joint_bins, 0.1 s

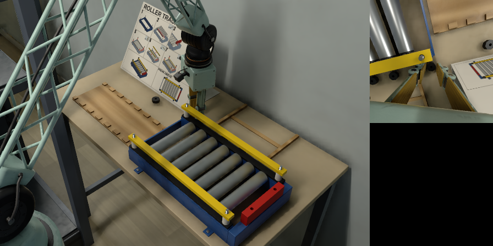R joints -9 41 106 0 33 -150, 774 120 29, 0 0 -100, 37 93 0, 37. Torso joints 55. Camera -42 -694 990, 52 55 -65, 73 -68 0

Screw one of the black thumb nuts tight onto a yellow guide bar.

128 128 128 128 128 128 32 128
